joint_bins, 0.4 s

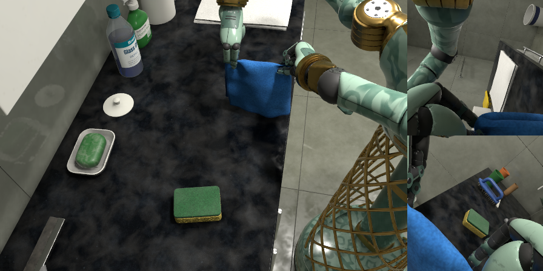R joints 78 101 126 108 -59 -81 -33, 307 -330 167, 1 0 -100, 71 70 1, 1, tips 14 28 104, 14 45 106, 5 38 53. L joints 121 -14 72 91 21 -12 -119, 235 -255 165, 19 -59 -78, 66 67 -34, 0, tips 11 -35 105, 13 -50 106, 6 -38 52. Torso joints 704. Camera 641 166 724, -26 -53 -81, -85 53 -7

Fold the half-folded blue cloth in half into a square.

135 153 118 113 143 111 92 0 128 128 128 128 128 128 128 128 128 93 108 148 117 124 151 120 2 128 128 128 128 128 128 128 128 128 128
